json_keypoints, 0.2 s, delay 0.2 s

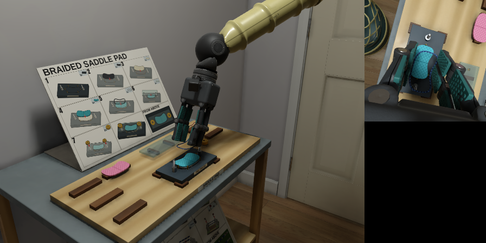R 568 -306 108, 10 43 -89, 97 -22 0, 37. Camera 262 398 460, 39 -84 -37, -91 -41 0
{"arm": {"points": [556.2, -358.3, 215.2, 540.9, -299.9, 107.7, 596.0, -312.5, 107.9]}}

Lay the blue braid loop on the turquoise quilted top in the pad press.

{"arm": {"points": [555.2, -341.0, 203.4, 542.2, -282.4, 96.2, 593.3, -294.2, 96.4]}}
